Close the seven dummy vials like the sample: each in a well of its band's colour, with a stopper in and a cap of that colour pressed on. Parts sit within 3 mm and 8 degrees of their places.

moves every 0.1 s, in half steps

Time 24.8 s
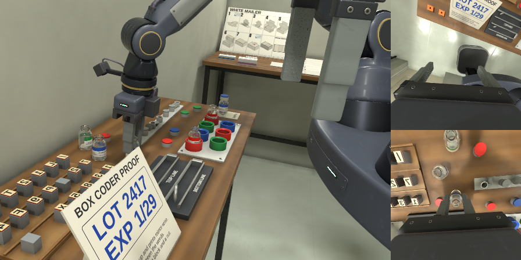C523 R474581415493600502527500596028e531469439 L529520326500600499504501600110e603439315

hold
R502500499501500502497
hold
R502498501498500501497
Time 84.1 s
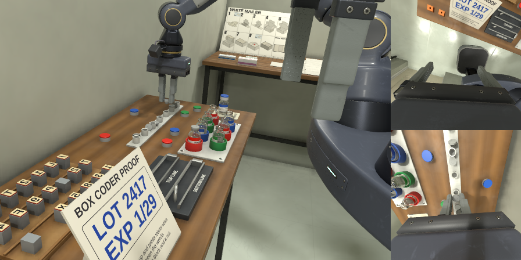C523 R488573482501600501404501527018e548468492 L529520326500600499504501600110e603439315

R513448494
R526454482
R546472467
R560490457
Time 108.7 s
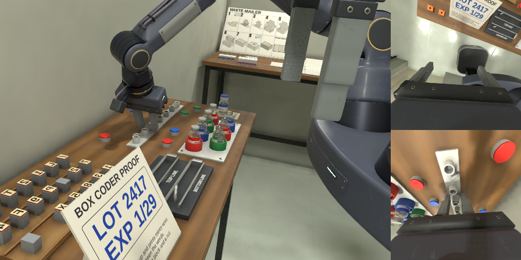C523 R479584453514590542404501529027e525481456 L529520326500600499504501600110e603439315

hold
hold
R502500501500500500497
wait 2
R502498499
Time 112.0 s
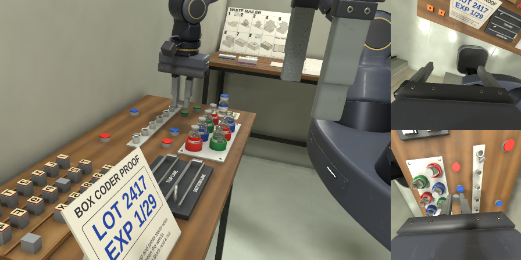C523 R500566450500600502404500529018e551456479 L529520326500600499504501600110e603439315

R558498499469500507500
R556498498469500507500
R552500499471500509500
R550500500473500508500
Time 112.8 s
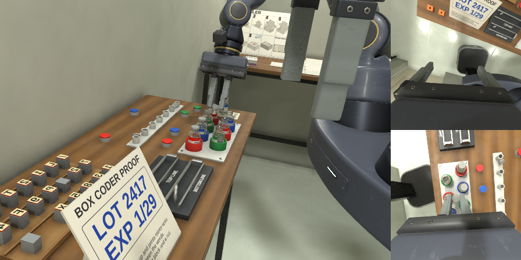C523 R521566450488592464404499529018e574454497 L529520326500600499504501600110e603439315

R529500500485500505500
R523502499487500504500
R516510499490500501500
R511516501
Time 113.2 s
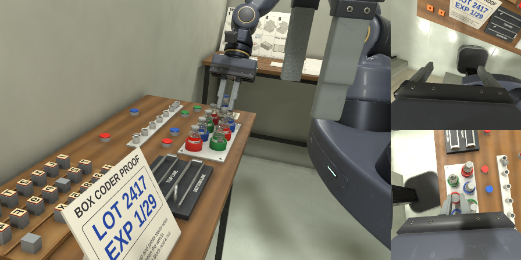C523 R526567450486588455404500529018e579457503 L529520326500600499504501600110e603439315

R506516500
R504512501
R504508499
R502502499
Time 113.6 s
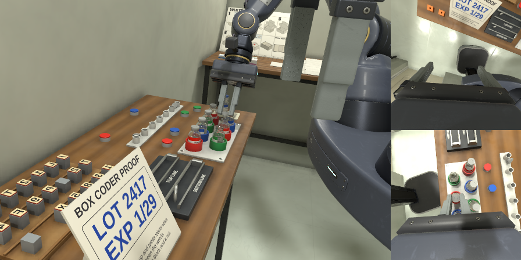C523 R526570450486588454404500529018e578459505 L529520326500600499504501600110e603439315

hold
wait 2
R503500497
hold
R503502497
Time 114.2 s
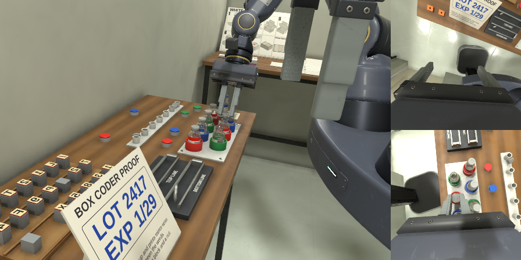C523 R526570450486588454404500529018e578459505 L529520326500600499504501600110e603439315

R501502498
R501502498
R502504499
R502504499
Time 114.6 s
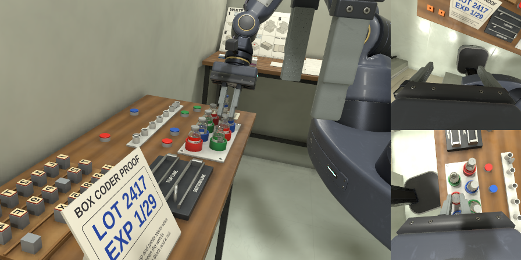C523 R526571449486588454404500529018e577460505 L529520326500600499504501600110e603439315

R502502499
R502502501
R502502501
hold
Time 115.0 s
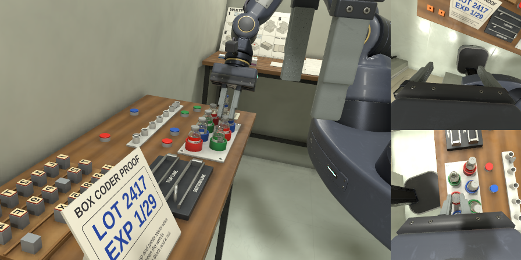C523 R526572449486588454404500529018e576460505 L529520326500600499504501600110e603439315

hold
R502500499501500502509
hold
hold
hold
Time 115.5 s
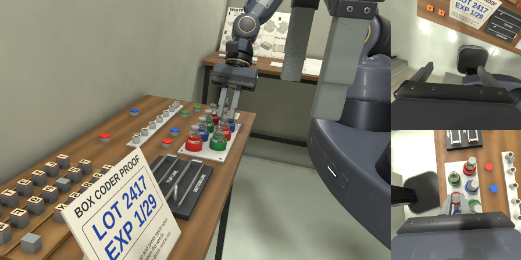C523 R526572449485588455404499529018e576460505 L529520326500600499504501600110e603439315

hold
hold
hold
hold
R502486499
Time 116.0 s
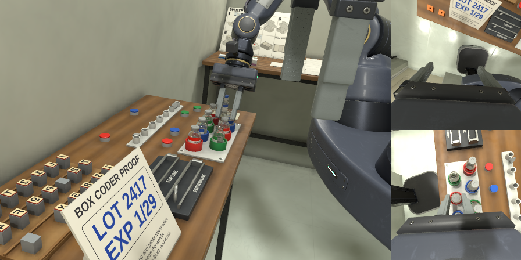C523 R526572449486588455404499529027e576460505 L529520326500600499504501600110e603439315

R499472502
R491472513506500498500
R485480526513502494500
R474490539520502492500
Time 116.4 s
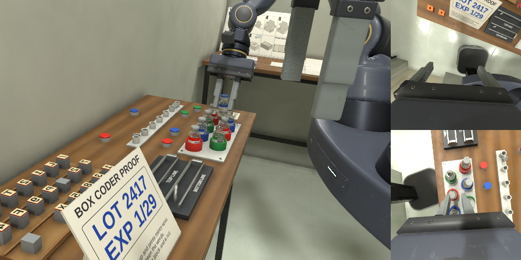C523 R524567454488591461405500530027e578456501 L529520326500600499504501600110e603439315

R467498550526502490500
R463504557530504489500
R462504560532504488500
R460502562532504488500
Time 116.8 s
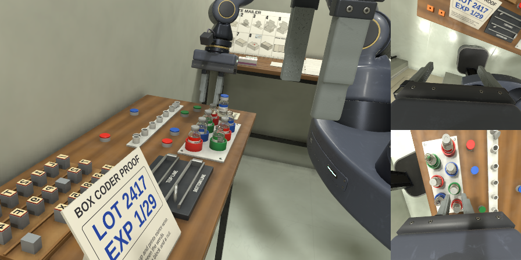C523 R515568466495598482405502532027e571454495 L529520326500600499504501600110e603439315

R461500564532504488500
R459498565532504488500
R458498563532504488500
R461498564532504488500
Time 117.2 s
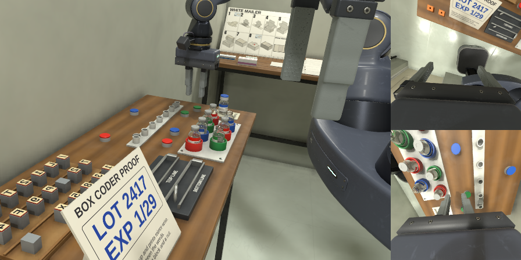C523 R506567480505600505407503536027e562456491 L529520326500600499504501600110e603439315

R463498563533502490500
R462498562533502490500
R460498562532504488500
R463500557530504489500
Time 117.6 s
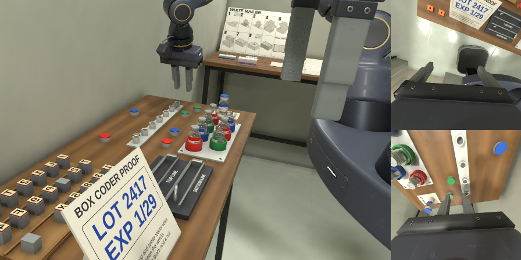C523 R497567494514595528408502539027e552461487 L529520326500600499504501600110e603439315

R468502552528502489500
R477516536521502494500
R487534525513502496500
R495544512
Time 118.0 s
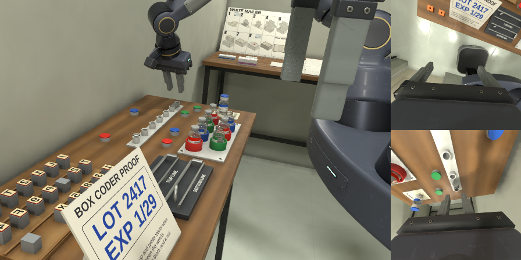C523 R493572501519590540409502541027e542468484 L529520326500600499504501600110e603439315

R499546504
R502542499
R502534499
R504524499
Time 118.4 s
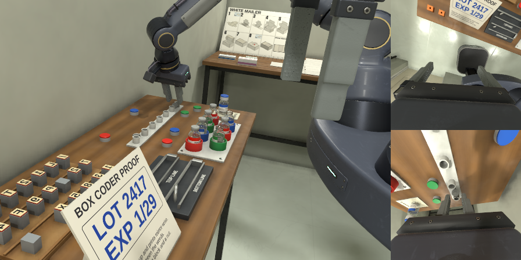C523 R493581502519590540409501540027e538473484 L529520326500600499504501600110e603439315

R504516499
R502508499
hold
hold
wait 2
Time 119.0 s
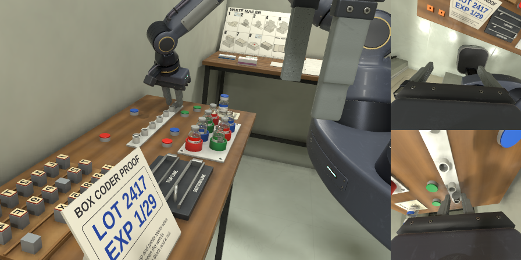C523 R493583502519590540409501540027e538474484 L529520326500600499504501600110e603439315

R502502499
R502506499
R502508499
R502508499
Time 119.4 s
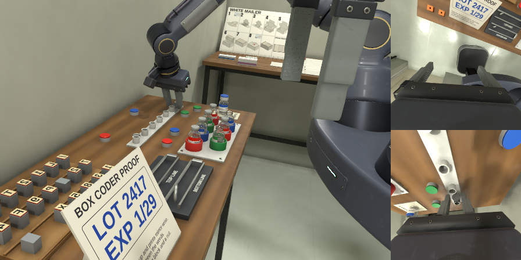C523 R493584502519590540409501540027e537475484 L529520326500600499504501600110e603439315

hold
hold
hold
R502498499500500500497
hold
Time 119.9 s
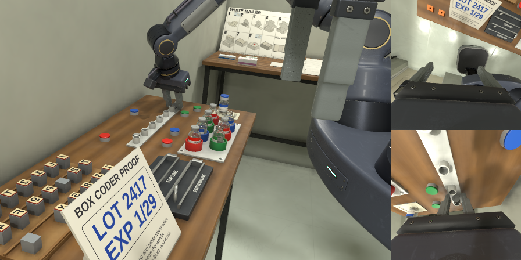C523 R493585501519590540409501540025e537475484 L529520326500600499504501600110e603439315

hold
R500500500500500500497
hold
R502498499500500500497
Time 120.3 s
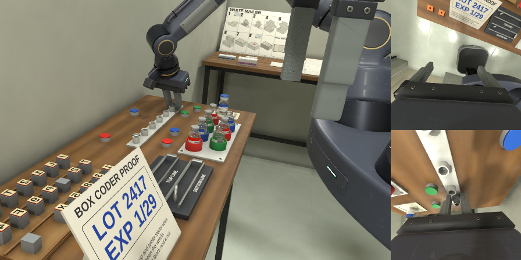C523 R493585502519590540409501540018e537476484 L529520326500600499504501600110e603439315

hold
R502498499500500500497
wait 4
R501492498
R501482496
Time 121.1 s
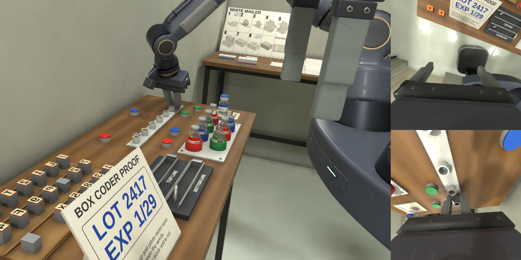C523 R493584501519590540409502540018e537475484 L529520326500600499504501600110e603439315

R501472496
R500462494e513482502
R500452492
R500446494
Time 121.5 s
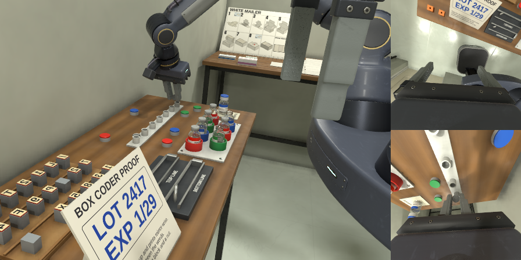C523 R492576500519590540409501540018e540471484 L529520326500600499504501600110e603439315

R505444488498500501500
R513444481492500502500
R525464474483498507500
R536486466474498510500
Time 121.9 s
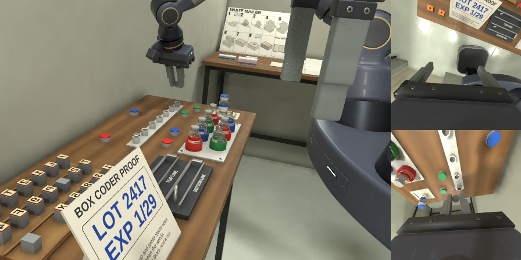C523 R495566496516592535408501540018e547463484 L529520326500600499504501600110e603439315

R545500461470496511500
R549502460467496510500
R550500458467496510500
R549498456468498512500
